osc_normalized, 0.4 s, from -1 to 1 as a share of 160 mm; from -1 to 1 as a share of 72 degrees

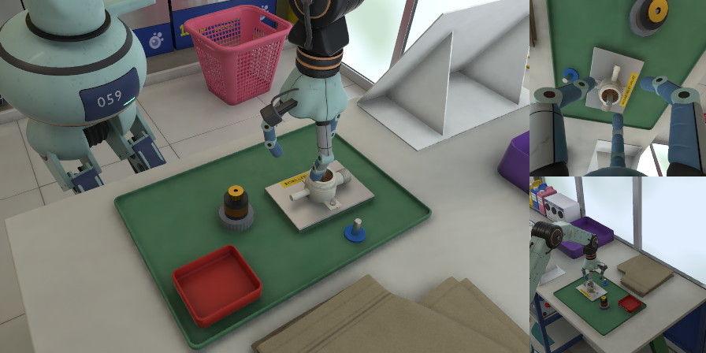R 554 19 111, -1 0 -100, -84 55 1, 70, tips 0 -43 147, 37 22 147, -37 22 146. Camera 822 -419 531, -46 58 -68, 77 64 3

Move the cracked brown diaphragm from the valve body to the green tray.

[0.094, 0.175, -0.035, 0.000, 0.000, 0.000, 0.00, 0.000, 0.000, 0.000, 0.000, 0.000, 0.000, 0.000, 0.000, 0.000]
